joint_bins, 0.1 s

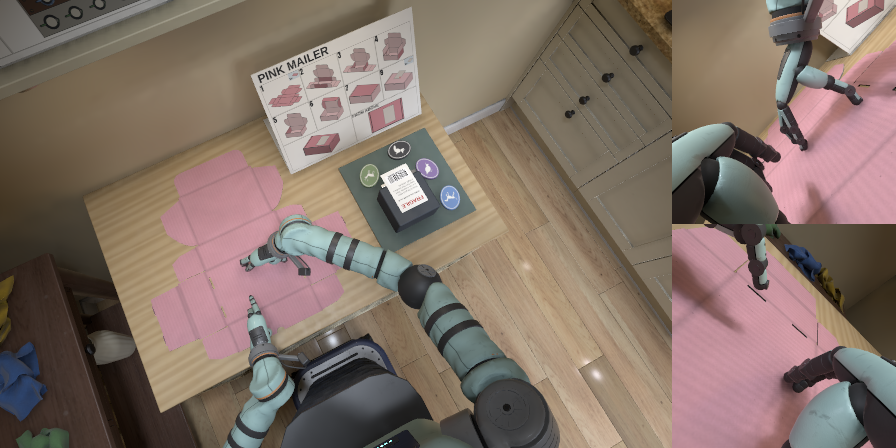R joints 51 14 -47 60 87 -65 -23, 513 27 883, 1 3 -100, 25 97 3, 81, tips 13 -9 102, 18 89 104, 4 90 105. L joints 6 22 -46 121 -5 -83 79, 393 91 914, 38 -1 -92, -92 2 -38, 61, tips 13 11 103, 13 -89 104, 5 -37 63. Torso joints 350. Base. Camera 262 -54 1940, 24 -12 -96, -45 -89 0

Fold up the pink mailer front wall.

128 128 128 128 128 128 128 255 128 128 128 128 128 128 128 128 128 129 128 128 128 128 128 128 192 128 128 128 128 128 128 128 128 128 128 128 128 128
